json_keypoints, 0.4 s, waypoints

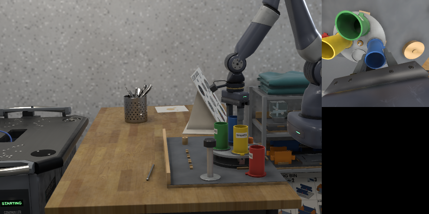R 387 0 139, 0 0 -100, 43 -90 0, 49. Base. Camera 752 1704 534, -5 -98 -19, -100 6 -3
{"arm": {"points": [386.5, 0.4, 258.6, 372.0, 31.8, 138.6, 401.7, -31.0, 138.7]}, "base": [0.0, 0.0, 0.000]}

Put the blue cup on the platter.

{"arm": {"points": [386.0, 1.1, 251.3, 372.7, 29.8, 131.2, 399.9, -27.8, 131.3]}}
